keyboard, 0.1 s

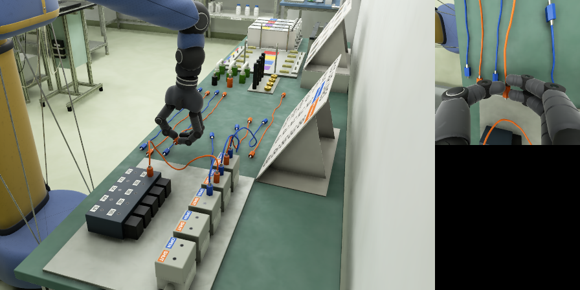R -105 567 1034, -15 99 4, 95 16 -26, 2, tips 0 -15 159, 15 6 161, -15 13 161. Camera 622, 1 49 87, 100 -2 0

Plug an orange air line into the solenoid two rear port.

> a2 r22 s6 e1 l1 x2 thumb 0 1 0
